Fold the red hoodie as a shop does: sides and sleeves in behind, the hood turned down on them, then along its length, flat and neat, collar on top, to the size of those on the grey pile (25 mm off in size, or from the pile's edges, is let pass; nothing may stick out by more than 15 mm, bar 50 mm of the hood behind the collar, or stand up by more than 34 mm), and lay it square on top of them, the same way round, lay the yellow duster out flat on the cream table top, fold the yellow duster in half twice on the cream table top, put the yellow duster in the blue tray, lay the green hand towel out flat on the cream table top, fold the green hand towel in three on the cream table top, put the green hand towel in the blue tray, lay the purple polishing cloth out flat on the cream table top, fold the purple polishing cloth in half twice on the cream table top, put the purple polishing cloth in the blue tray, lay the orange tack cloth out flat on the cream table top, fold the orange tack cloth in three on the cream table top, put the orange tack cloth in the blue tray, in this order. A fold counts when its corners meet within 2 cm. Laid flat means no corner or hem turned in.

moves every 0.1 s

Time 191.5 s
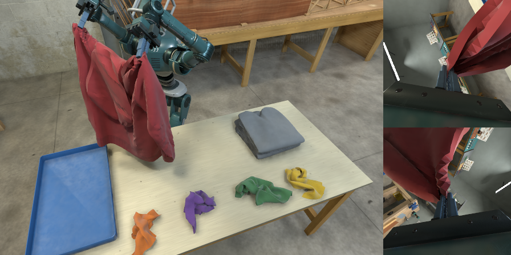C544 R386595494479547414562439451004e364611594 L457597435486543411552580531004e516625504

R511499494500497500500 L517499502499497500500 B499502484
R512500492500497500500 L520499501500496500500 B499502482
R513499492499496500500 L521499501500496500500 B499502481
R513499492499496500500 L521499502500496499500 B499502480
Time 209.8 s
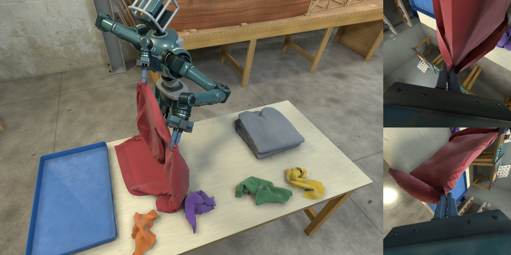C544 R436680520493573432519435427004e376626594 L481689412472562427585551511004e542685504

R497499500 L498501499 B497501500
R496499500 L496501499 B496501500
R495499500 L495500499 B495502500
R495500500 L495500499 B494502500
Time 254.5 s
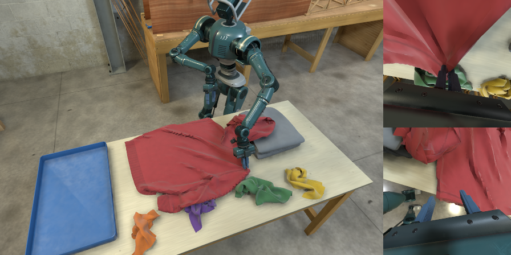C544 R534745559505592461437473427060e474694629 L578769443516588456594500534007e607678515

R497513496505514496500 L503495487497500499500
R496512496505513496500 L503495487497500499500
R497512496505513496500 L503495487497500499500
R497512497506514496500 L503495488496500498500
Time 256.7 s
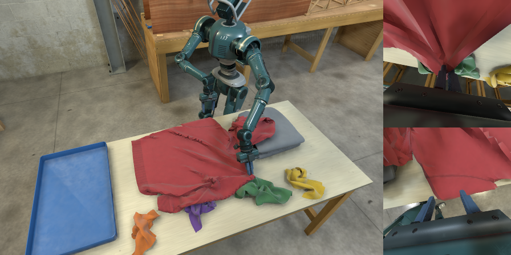C544 R530759554504598480406497466060e484703626 L581764429520582446594500534007e602680515

R510508492
R521517484500500499500
R524520482
R520518486500500499500
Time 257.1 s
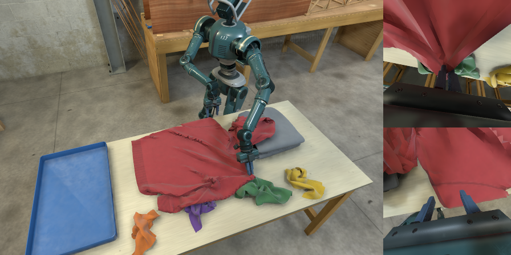C544 R539765548505598480406498466060e493704622 L581764429520582446594500534007e602680515

R512510492500500499500
hold
hold
hold
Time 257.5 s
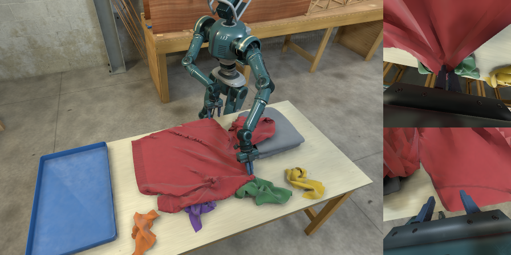C544 R540767547506598480406498466060e497705620 L581764429520582446594500534007e602680515

hold
hold
hold
R500501500
R500502500
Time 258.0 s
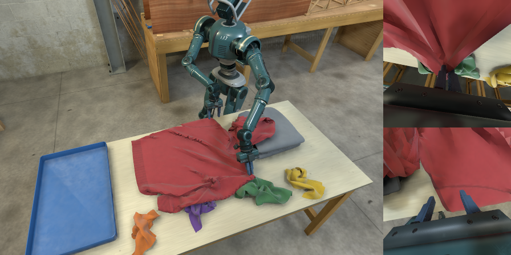C544 R540767547506598480406498466060e497705620 L581764429520582446594500534007e602680515

R500503500
R501502499e498497497
R501502499
R500502499500500500480e499495498
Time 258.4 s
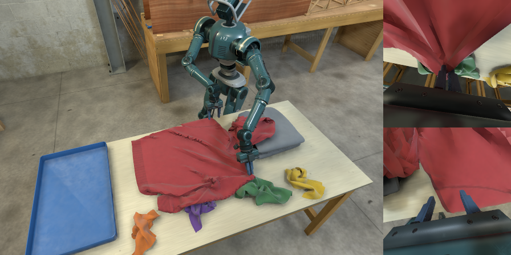C544 R541768547506598480406499466059e496705620 L581764429520582446594500534007e602681515

hold
hold
hold
R500501500500500500480
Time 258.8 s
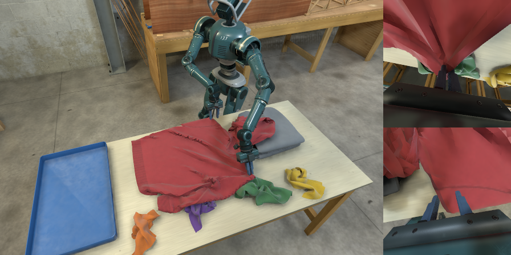C544 R541769547506598480406499466036e496704619 L581764429520582446594500534007e602680515

hold
hold
hold
R500501500500500500480
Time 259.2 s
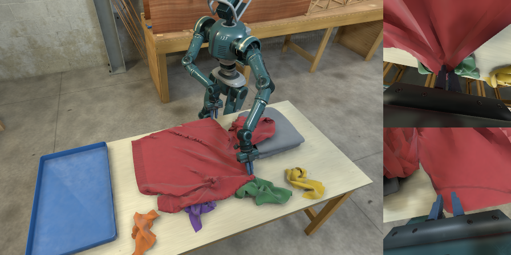C544 R541769547506598480406499466016e496704619 L581764429520582446594500534007e602680515

hold
hold
hold
R500501500
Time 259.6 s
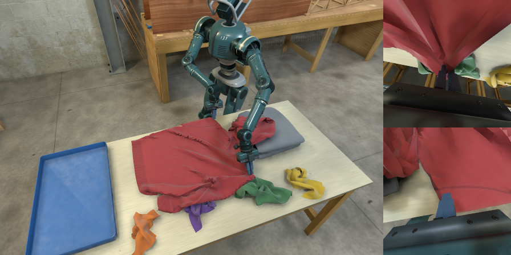C544 R541769547506598480406499466000e496704619 L581764429520582446594500534007e602680515

hold
hold
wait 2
R502501498494500498540
R504503497489500496540
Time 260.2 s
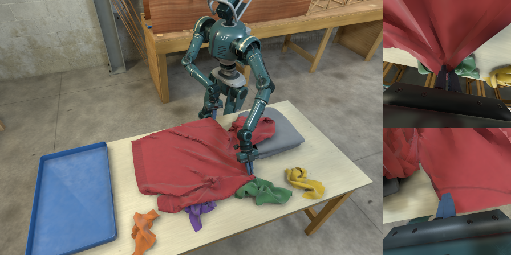C544 R541770546507597476406498466000e495705620 L581764429520582446594500534007e602680515

R505504498487500495540
R506503498486500494540
R506502497486500494540
R506502497486500495533
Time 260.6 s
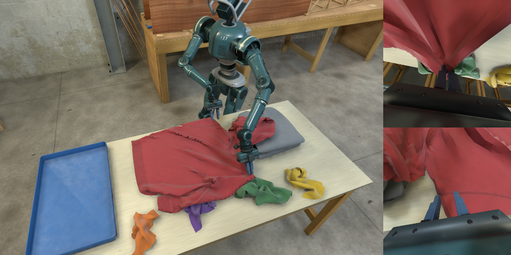C544 R543771545515589457406500466036e489710627 L581764429520582446594500534007e602680515

R506502498486499495500
R506503499488499495500
R504508498492500497500
R503513498
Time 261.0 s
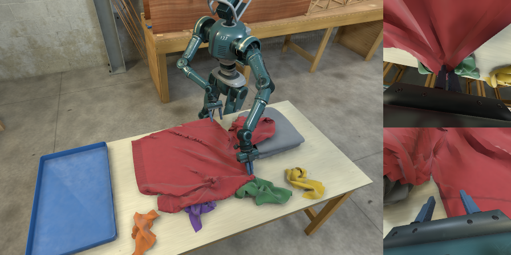C544 R546773544521579443406500466060e487716633 L581764429520582446594500534007e602680515

R501515498
R501514498
R501515498
R501514499
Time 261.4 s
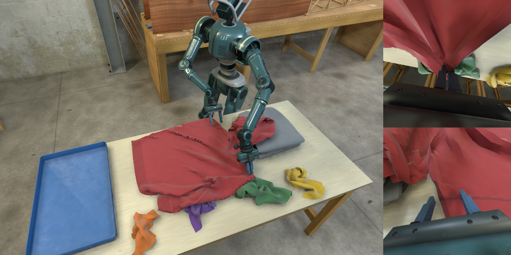C544 R546780543521579442406500466060e491718633 L581764429520582446594500534007e602680515

R500508499
hold
hold
hold
R500501500
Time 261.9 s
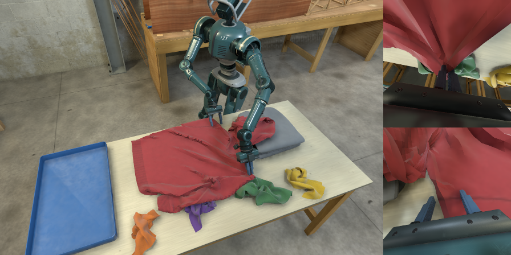C544 R546782543521579442406500466060e492719633 L581764429520582446594500534007e602680515

R500502500
R500503500
R500503500
R500503500
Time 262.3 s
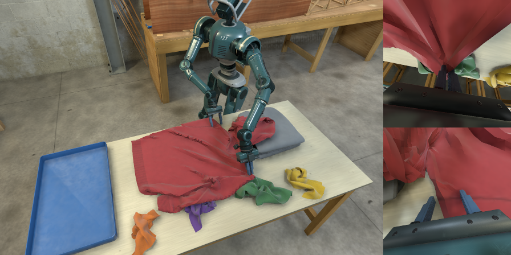C544 R546782543521579442406500466060e492719633 L581764429520582446594500534007e602680515

hold
R500503500501500500480
hold
hold
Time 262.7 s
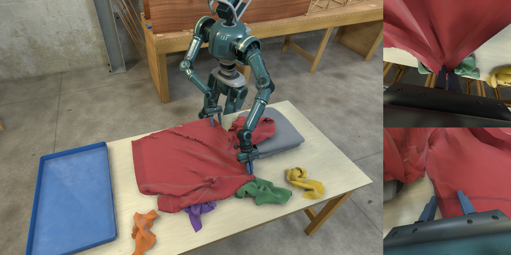C544 R546782543521579442406499466049e492719633 L581764429520582446594500534007e602680515

hold
R501502501500500499497
hold
R501503501501500499490
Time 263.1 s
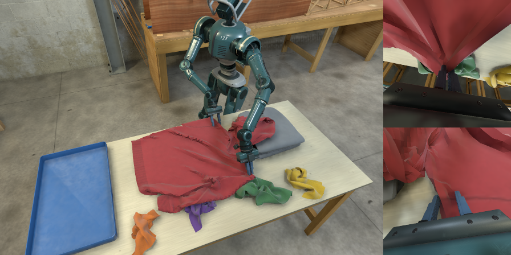C544 R546782543521578442406499466034e492719634 L581764429520582446594500534007e602680515

R501503501501500499490
R501503501501500500490
hold
hold
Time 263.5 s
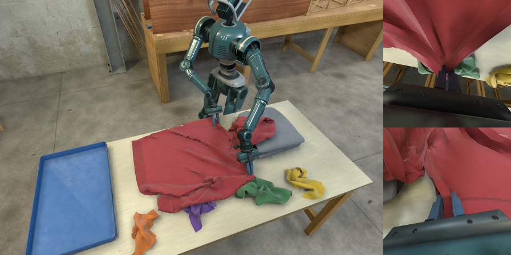C544 R546782543521579442406499466021e492719633 L581764429520582446594500534007e602680515

R500503501501500499500
R500503501501500499490
R501503501501500500490
R501503501501500500494
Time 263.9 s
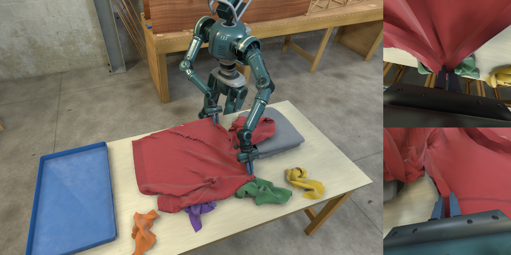C544 R546782543521579442406499466009e492719633 L581764429520582446594500534007e602680515

R501503501501500499494
R500503501
hold
hold
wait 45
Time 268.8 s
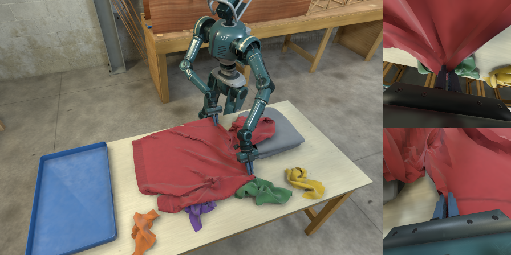C544 R546782543521578442406500466007e492719633 L581764429520582446594500534007e602680515

R495486501500500502500 L496488500
R489470501500500503500 L492475500499500501500
R487463501500499503500 L491470501499501502500
R487462502500499504500 L491470502499501502500
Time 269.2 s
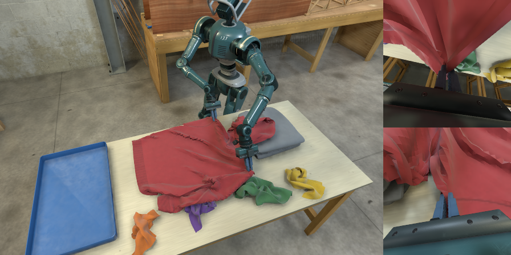C544 R542770544518579442406496465007e486715633 L578754430518582446594502533007e606676515

R487462502499499504500 L491471501499501502500
R486461502499499503500 L490470501499501503500
R486461500500499503500 L490470501
R487462499500500504500e486476495 L489471501499500502500
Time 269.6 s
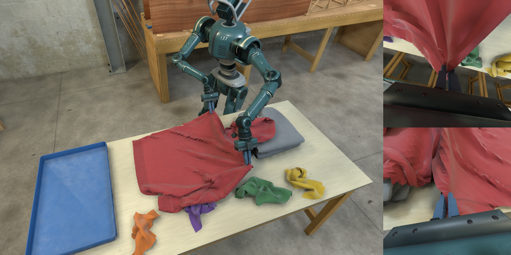C544 R535752544515579441407491464007e478706633 L574741430515582445594505532007e610671515

R488463500499500504500 L490472501499500502500
R488462501499499503500 L490471502499501502500
R487461502500499503500 L490470503499501502500
R486461502499499504500 L490470502499501503500e504490502
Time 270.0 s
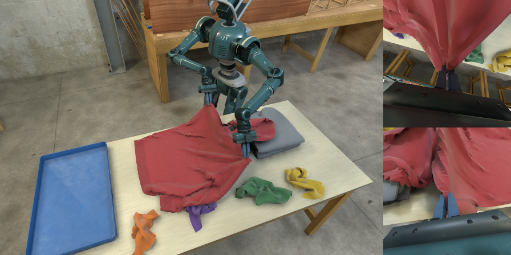C544 R530735544511579440408485463007e473696632 L569729431511582444595509531007e613668516

R487460502498499503500 L490467501498501503500
R488458502498500503500 L489462500496500502500
R488457502498500503500 L488460499496500501500
R488458501498499503500 L487461499496501502500
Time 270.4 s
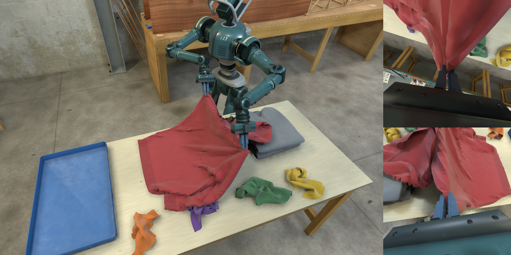C544 R524717545508578437409480463007e468687632 L564713431508580440594513530007e614664516

R488457501498499503500 L487461499496501502500
R487457501498500503500 L489460500496501502500
R488457501497500503500 L489460499496501502500
R489458501497500503500 L489461498496501502500
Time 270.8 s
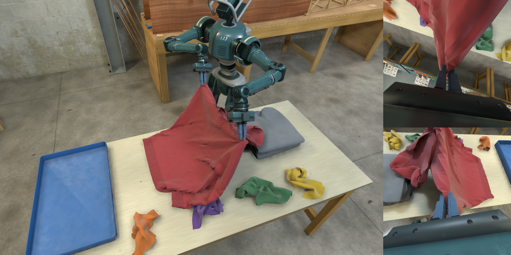C544 R519698545505575435411474464007e465676633 L559695431505576436595517528007e613660516

R488458501498500504500 L488461498496500501500
R487458502498499504500 L488462499496500501500e490485500
R487457502497499503500 L488461499496501502500
R487457501497500503500 L488459499496501502500
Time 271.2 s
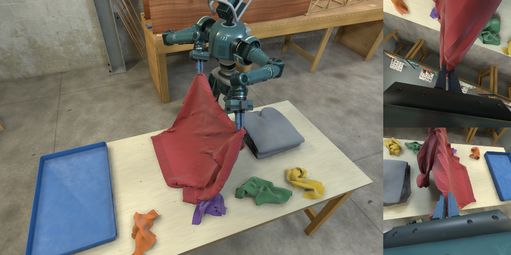C544 R513679545502573432412468464007e464666634 L554678430502573432594521526007e608654516

R489458501498500503500 L488460499497501502500
R490457501498500503500 L488461500496501502500
R495458503496499504500 L494461501495500502500
R501459504496499505500 L500459502495500501500
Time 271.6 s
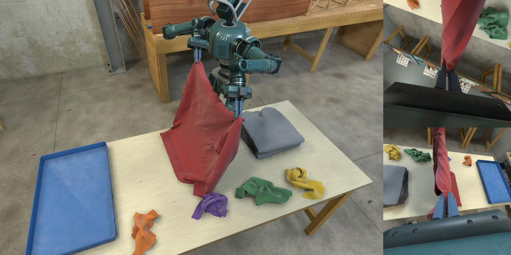C544 R510663545499570429414463464007e464656635 L550663430500570428594525524007e603649517

R503459504496500505500 L503458503495501501500
R503459504495500505500 L502457502494501502500
R502461504495499505500 L502458502494500502500
R502460503496499505500 L500458502495500501500
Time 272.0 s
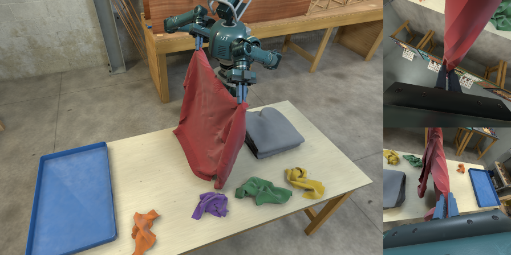C544 R511645547495565424417455466007e467645636 L551645431498564424594528521007e602643518

R503459503496500506500 L500457503495501501500
R503459504495500506500 L501458503494501501500
R502459505495499505500 L503459503494500502500
R502460505496499505500 L502459504495500502500
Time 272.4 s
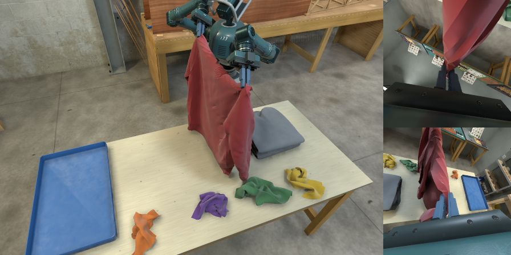C544 R512627548490560420422446469007e472635637 L551626433496559419593532518007e598636521

R502459504496500505500 L502459504495500501500
R503458504495500505500 L502459503494500501500
R502458505495499505500 L502459502494501502500
R500458505495499505500 L502459502494501502500
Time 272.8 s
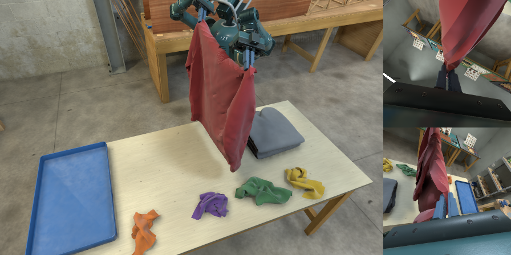C544 R513607550487553416427438472007e478625638 L552606434493552415592535514007e592628525

R500461504496500505500 L501461502495500501500
R501464504496500505500 L501464502495500501500
R501473503 L500473502
R500487501498500501500 L501487500498500500500
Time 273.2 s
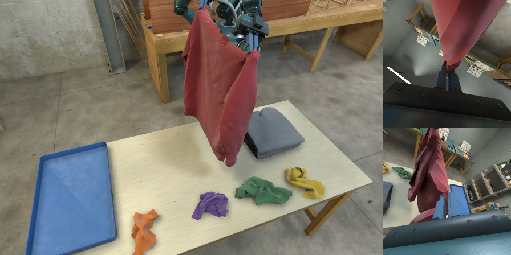C544 R514594551485549414430433475007e484618640 L552593435492548412592537512007e579619533

L500497499
R499500500
hold
hold
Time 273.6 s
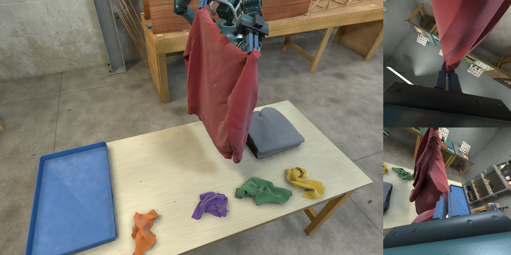C544 R514594551485548414430433475007e485618640 L553593435493548412592537512007e578618534

hold
hold
hold
hold
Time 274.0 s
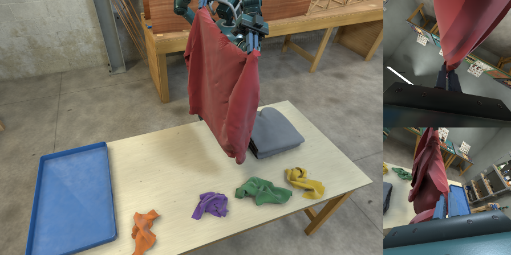C544 R514594551485548414430433475007e484618640 L553593435493547412592537512007e578618534

hold
hold
hold
hold
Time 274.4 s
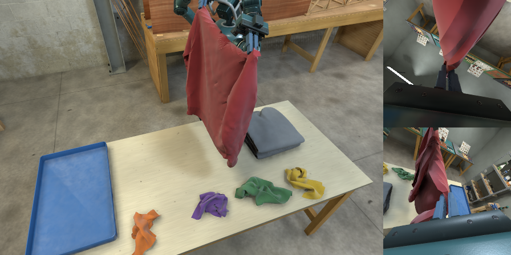C544 R513594551485548414430433475007e484618640 L553593435493547412592537512007e578618534

hold
hold
hold
R507500504499499499500 L507500503
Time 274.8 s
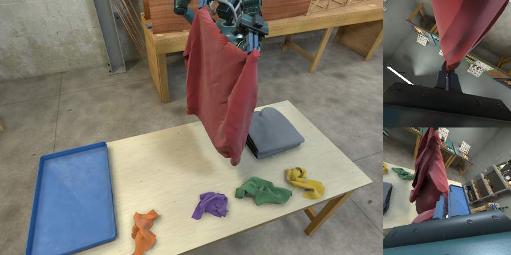C544 R514594551485548414430433475007e484618640 L553593435493547412592537512007e578618534

R513501507499498497500 L514501506499499499500
R516501508499497496500 L519503506499498498500
R515501508499497496500 L518502507500499498500
R512501508499497495500 L516502507500499498500
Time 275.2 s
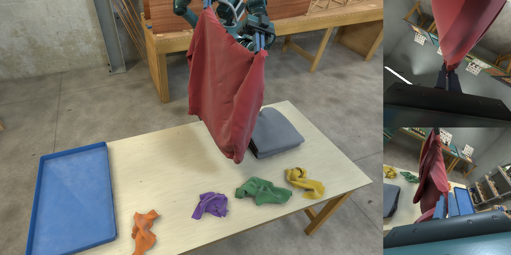C544 R520595553491547412428436473006e483618640 L559595438495547412593535514007e592622529

R513501508499497495500 L516501507500499498500
R515501508499498496500 L517502506500498498500
R515502509499498496500 L518502506500498498500
R515502509499497496500e496505498 L517502506500499497500
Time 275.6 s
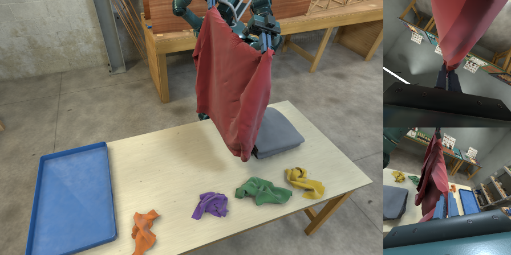C544 R526596557498547412424442471006e482619640 L567596441499548412594531516007e600625528

R514501509498497495500 L516502506500499497500
R514501509499497495500 L517502507500499498500
R514501509499497496500 L517502507500498498500e516503501
R515501509499497496500 L517502506500498498500
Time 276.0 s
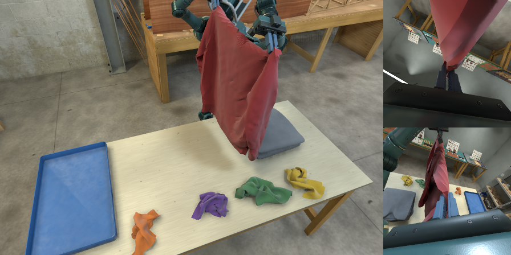C544 R533597561505545411422446468006e481621639 L574597444502548413594528518007e607627527

R514502508499497495500 L517502506500499498500
R514501508499497495500 L516502506500499497500
R514501509499497496500 L516501506500498497500
R515501509498497496500 L516501506500498498500
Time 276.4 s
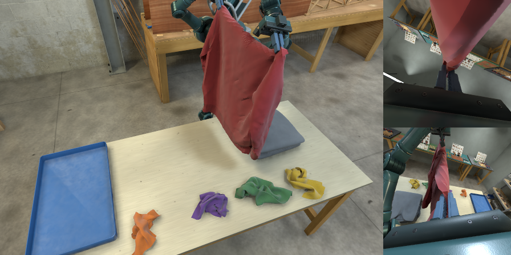C544 R539598564512543411420452465006e480622639 L581598447505549413595525520007e612629527

R513501508499498496500 L516501506500498498500
R508500505499499497500 L510501503
R503499502
hold
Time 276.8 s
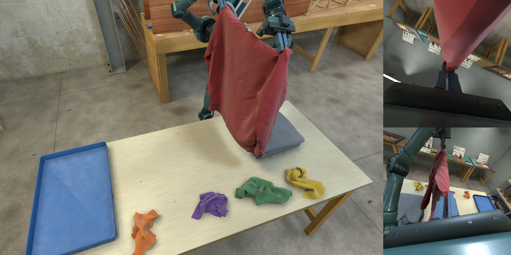C544 R542598565515542410418454465006e480622639 L585598448507549413595524521007e615630527

L500499500
hold
hold
hold
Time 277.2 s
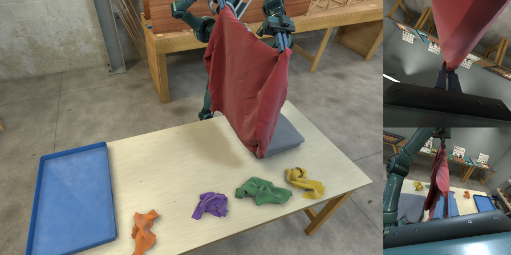C544 R542598565515542410418454465006e480622639 L585598448507549413595524521007e615630527

hold
hold
hold
hold
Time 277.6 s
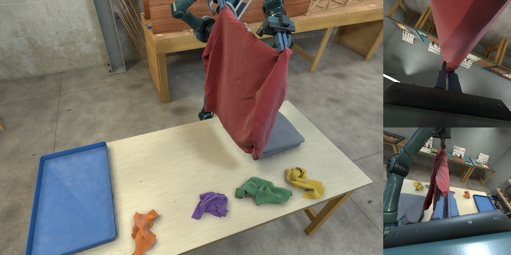C544 R542598565515542410418454465006e480622639 L585598448507549413595524521007e615630527

hold
hold
hold
hold
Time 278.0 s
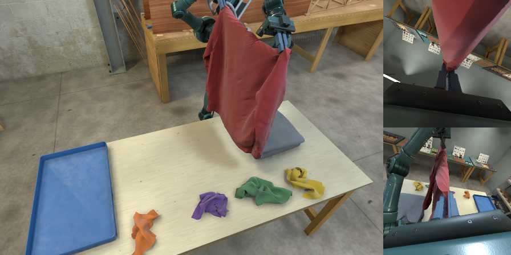C544 R542598565515542410418454465006e480622639 L585598448507549413595524521007e615630527

hold
hold
hold
hold
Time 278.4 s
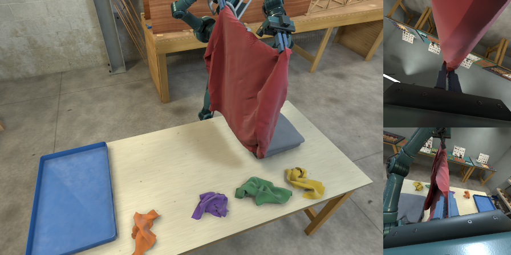C544 R542598565515542410418454465006e480622639 L585598448507549413595524521007e615630527

hold
hold
hold
hold
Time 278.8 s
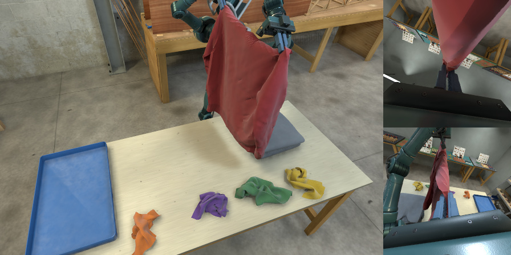C544 R542598565515542410418454465006e480622639 L585598448507549413595524521007e615630527

hold
hold
hold
hold
